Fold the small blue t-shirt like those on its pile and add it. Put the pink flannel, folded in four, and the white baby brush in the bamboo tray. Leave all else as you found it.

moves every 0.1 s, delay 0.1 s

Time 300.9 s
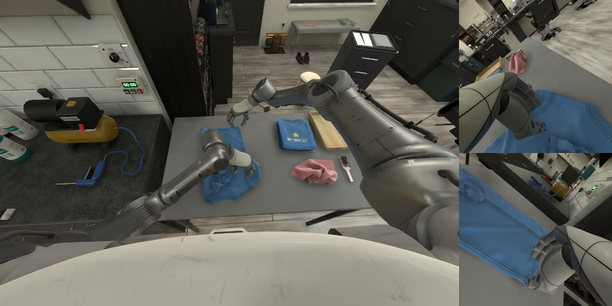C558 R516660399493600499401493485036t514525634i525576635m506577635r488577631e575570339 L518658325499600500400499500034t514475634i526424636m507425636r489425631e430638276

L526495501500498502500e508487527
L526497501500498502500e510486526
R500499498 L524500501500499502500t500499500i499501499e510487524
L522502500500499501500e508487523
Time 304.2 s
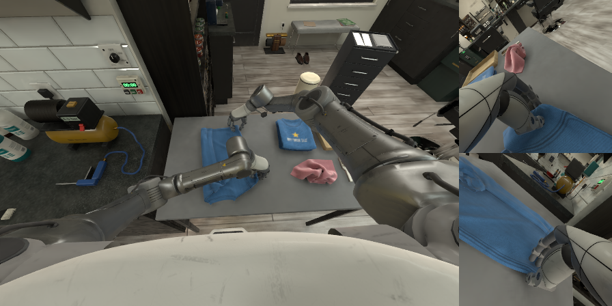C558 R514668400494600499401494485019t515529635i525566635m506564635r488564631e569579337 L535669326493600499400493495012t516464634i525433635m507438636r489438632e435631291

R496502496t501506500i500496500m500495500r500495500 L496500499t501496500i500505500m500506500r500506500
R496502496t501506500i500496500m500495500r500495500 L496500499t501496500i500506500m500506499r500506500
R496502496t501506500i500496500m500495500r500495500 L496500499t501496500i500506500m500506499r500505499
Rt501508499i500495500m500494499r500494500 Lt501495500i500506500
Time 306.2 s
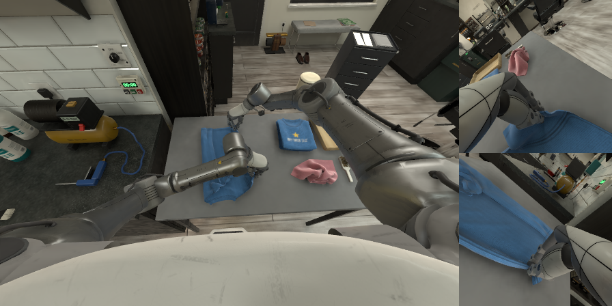C558 R511665399496600500401496485000t517540636i524553635m506552636r488551632e570573339 L533662326496600499400496494000t517460636i525445636m507446637r489449631e433630292

Rt503527490 Lt503474490
R499498498t503527490 L499498499t503474490
Rt503527490 L500499499t503474490
Rt503527490 Lt503474490
Rt503527490 Lt503474490
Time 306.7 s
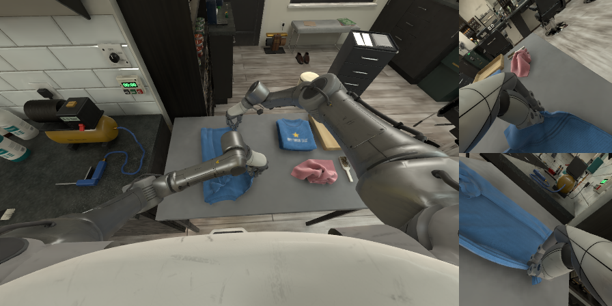C558 R510664398498600500401498485000t517540636i524553635m506552636r488551632e570572339 L532660325496600499400496494000t517460636i525445636m507446637r489449631e432629292

Rt503527490 Lt503474490
Rt503527490 Lt503474490
Rt503527490 Lt503474490
Rt503527490 Lt503474490
Rt503527490 Lt503474490
Rt503527490 Lt503474490
Rt503527490 Lt503474490
R500498497t503527490 L499498499t503474490
R499497497t503527490 L496494498500499500500t503474490
R497496498500500499500t503527490 L493490498501498499500t503474490
R495495497t503527490 L490487498t503474490
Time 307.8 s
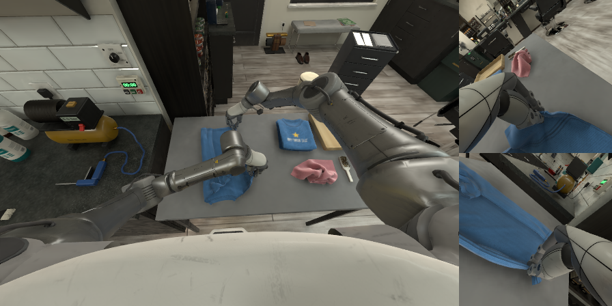C558 R510663398498600500401498485000t517540636i524553635m506552636r488551632e570571339 L531659325497600499400497493000t517460636i525445636m507446637r489449631e431629292

R493495497500500499500t503527490 L486486497500498499500t503474490
R493495497501500498500t503527490 L482486497500497499500t503474490
R493496497t503527490 L480488496500496499500t503474490
R492496497500500498500t503527490 L477490496500496499500t503474490
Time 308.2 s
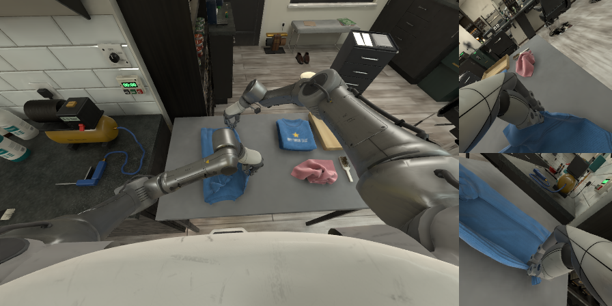C558 R507662398501600500401501485000t517540636i524553635m506552636r488551632e569569340 L525653324499600500401499489000t517460636i525445636m507446637r489449631e426629290

R491496497500500498500t503527490 L476493496500497499500t503474490
R491497497501500498500t503527490 L475495497500496499500t503474490e481501489
R492498497501500497500t503527490 L475498497500496500500t503474490e482502488
R492499497500500497500t503527490 L476501496500496500500t503474490
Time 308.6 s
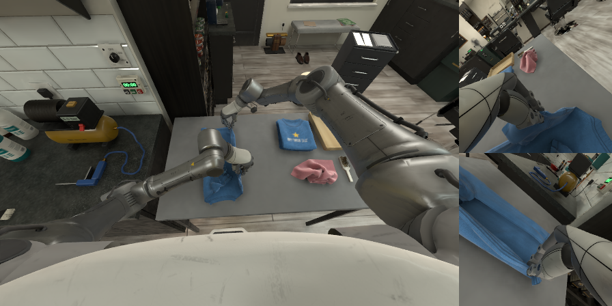C558 R504661397503600501401503485000t517540636i524553635m506552636r488551632e566567340 L517650323500600500401500484000t517460636i525445636m507446637r489449631e418630286

R492499497500500497500t503527490 L477502496500496500500t503474490
R492501497501500497500t503527490e490508498 L476505496499496501500t503474490
R492501497501500497500t503527490 L477507495499497501500t503474490
R493502497t503527490 L479509496500497500500t503474490
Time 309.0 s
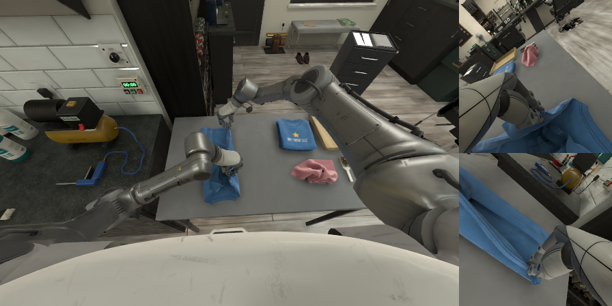C558 R501662397508600501402508485000t517540636i524553635m506552636r488551632e563567341 L505652322500600500403500478000t517460636i525445636m507446637r489449631e410630280

R493502497501500498500t503527490 L481511496500497500500t503474490
R494503497501500498500t503527490 L484512496t503474490
R495502498500500498500t503527490 L487512497500498501500t503474490
R497502498500500499500t503527490 L490510498t503474490
